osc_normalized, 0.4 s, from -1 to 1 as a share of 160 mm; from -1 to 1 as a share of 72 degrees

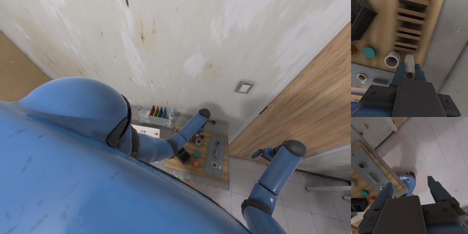R 547 -251 216, 0 0 -100, 0 -100 0, 94. L 545 172 115, 0 0 -100, 91 42 0, 27. Base. Head 38 55. Camera 87 44 936, 45 35 -82, 62 -79 0

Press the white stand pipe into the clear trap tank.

[0.000, 0.000, 0.000, 0.000, 0.000, 0.000, -1.00, 0.095, 0.219, 0.289, 0.000, 0.000, 0.000, 1.00, 0.000, 0.000, 0.000, 0.000, 0.000]
